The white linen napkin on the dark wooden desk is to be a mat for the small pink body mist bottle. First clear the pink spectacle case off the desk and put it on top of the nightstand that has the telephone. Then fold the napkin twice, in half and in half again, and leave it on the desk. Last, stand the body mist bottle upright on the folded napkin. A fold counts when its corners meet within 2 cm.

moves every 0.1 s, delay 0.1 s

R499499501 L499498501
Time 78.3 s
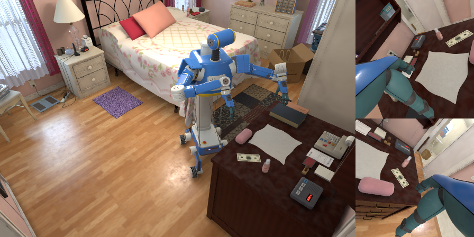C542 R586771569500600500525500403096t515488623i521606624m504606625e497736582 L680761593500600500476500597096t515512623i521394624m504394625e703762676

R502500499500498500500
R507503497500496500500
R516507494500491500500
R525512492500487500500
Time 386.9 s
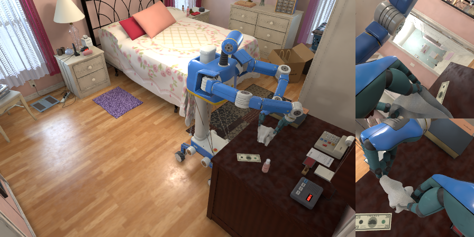C542 R660786534443575465543563565001t516540623i521556625m505555624e601729553 L640787554468574441561564547000t513461625i517448626m506455562e704747665

hold
R500500502 L500500501
R506509509499500498500 L507507508
R514519517499501497500 L516516516501500500500
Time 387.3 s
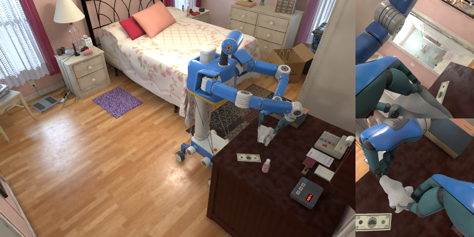C542 R661786534444575465543563565001t516540623i521556625m505555624e601729553 L641787554468574441561564547000t513461625i517448626m506455562e704747665

R522527524499501496500e515514512 L524525524501500501500
R527531528500500495500e518516516 L528529529502501502500
R526527527502500494500e515516515 L527526528502500502500
R522520524504501493500e511515511 L524519524
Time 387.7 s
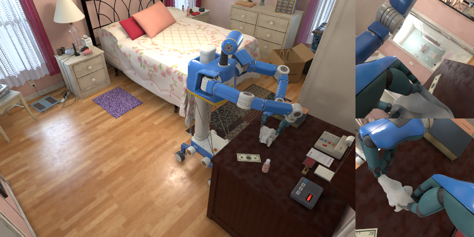C542 R670798544448578465547560564001t516540623i521556625m505555624e606734557 L651798564466575443560564548000t513461625i517448626m506455562e706752675

R518514520506502492500e507514507 L520514521501500501500
R516512519507502492500e506513506 L519513520502501502500
R516510518507501492500e506512507 L518511519
R515509515507501493500e506512508 L517510517502500501500
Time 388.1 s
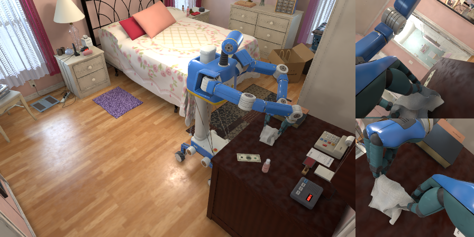C542 R679805553456586474555549568001t516540623i521556625m505555624e609739560 L660804573464575444558565549000t513461625i517448626m506455562e707755684

R508505510 L509505510
hold
R498498500500500499500 L498499500
hold
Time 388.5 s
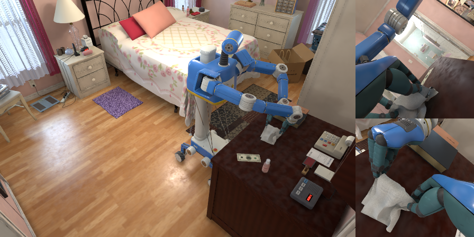C542 R683807556459589478557543570001t516540623i521556625m505555624e611742562 L663807577464575445558564550000t513461625i517448626m506455562e708756688

hold
L499498500
hold
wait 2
R496491499499500500500 L497491498
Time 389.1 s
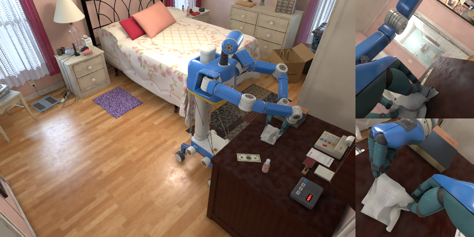C542 R682807556460589478557543570001t516540623i521556625m505555624e611742561 L663807577464575445558564550000t513461625i517448626m506455562e708756688

R494482497498500501500 L494482496499500499500
R492472495497500501500 L491472494498500499500
R490467493497499502500 L489467492498500498500
R487468489497499502500 L486469489
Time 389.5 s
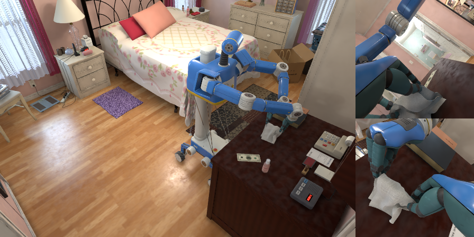C542 R681801555459588476557545569001t516540623i521556625m505555624e609738560 L662801575464575444558564549000t513461625i517448626m506455562e708753688

R484475487497499503500 L483475486499500498500
R481483484496500503500e490487492 L481483483499500499500
R480491483497500503500e489489492 L481490481
R479496482497500503500e489494491 L480496481
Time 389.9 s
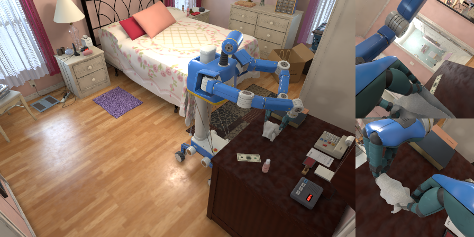C542 R674791548456585471554551566001t516540623i521556625m505555624e605732556 L655790569466575443560564548000t513461625i517448626m506455562e708746683

R481498483498499502500 L480499482
R483500485498499502500 L482500484
R486500488498500502500 L486499488
R491499494 L492499494
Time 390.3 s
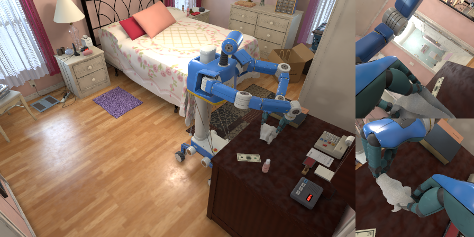C542 R667791541453582468552555565001t516540623i521556625m505555624e600730552 L648790561466575443560564548000t513461625i517448626m506455562e707747674

R496498498
L499498501
hold
R499499501
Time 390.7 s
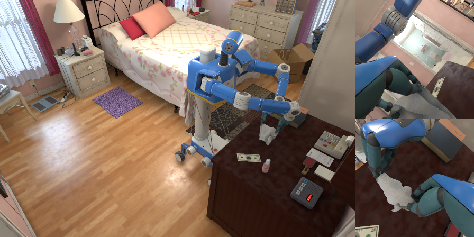C542 R666790540453582467552556565001t516540623i521556625m505555624e599730551 L647790560466575443560564548000t513461625i517448626m506455562e706748672

L499499500
hold
hold
hold
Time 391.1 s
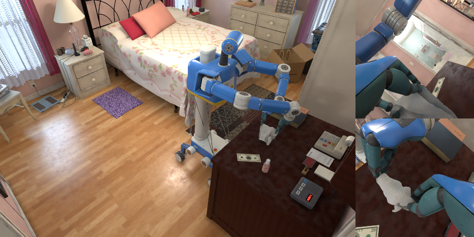C542 R666791540453582467552556565001t516540623i521556625m505555624e599730551 L647790560466575443560564548000t513461625i517448626m506455562e706748672

hold
hold
hold
hold
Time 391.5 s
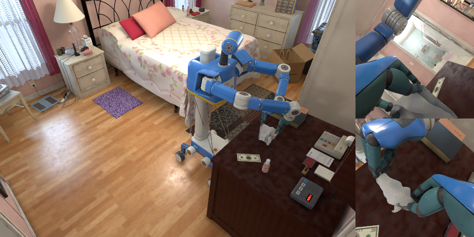C542 R666791540453582467552556565001t516540623i521556625m505555624e599730551 L647790560466575443560564548000t513461625i517448626m506455562e706748672

hold
hold
hold
hold
